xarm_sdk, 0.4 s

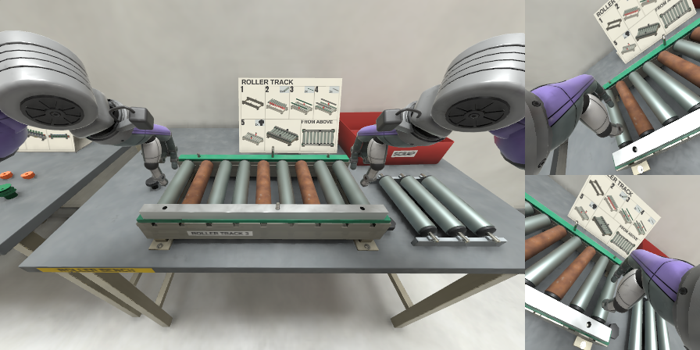R 507 -213 967, 1 0 -100, 100 0 1, 25, tips 15 19 124, 15 75 126, 7 43 74, -10 40 66. L 507 207 968, 0 0 -100, -100 0 0, 25, tips 15 -19 124, 15 -75 125, 6 -44 74, -10 -40 66. Base. Head 0 39. Camera 202 0 1204, 78 0 -63, 0 -100 0
right.set_servo_cartesian([506.8, -213.3, 967.2, 179.4, 0.0, 90.0])
right.set_gripper_position(223)
right.move_thumb(14.8, 18.8, 124.3)
right.move_index(15.0, 74.8, 125.8)
right.move_middle(6.5, 43.2, 74.5)
right.move_ring(-10.1, 39.9, 66.2)
left.set_servo_cartesian([506.6, 206.5, 968.2, -179.8, -0.1, -90.1])
left.set_gripper_position(222)
left.move_thumb(15.2, -19.2, 124.5)
left.move_index(15.3, -74.6, 125.4)
left.move_middle(6.2, -43.9, 73.9)
left.move_ring(-10.2, -39.9, 65.6)
base.move(0.0, 0.0, 0.0)
head.move(0.0, 38.9)

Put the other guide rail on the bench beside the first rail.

right.set_servo_cartesian([455.2, -211.5, 964.9, 179.9, 0.0, 90.0])
right.set_gripper_position(221)
right.move_thumb(14.9, 18.2, 124.3)
right.move_index(15.0, 74.7, 125.7)
right.move_middle(6.5, 43.6, 74.1)
right.move_ring(-10.1, 39.8, 65.7)
left.set_servo_cartesian([455.2, 207.6, 964.5, -180.2, -0.2, -90.2])
left.set_gripper_position(220)
left.move_thumb(15.3, -19.2, 124.5)
left.move_index(15.3, -73.7, 125.3)
left.move_middle(6.1, -44.2, 73.6)
left.move_ring(-10.2, -39.9, 65.7)
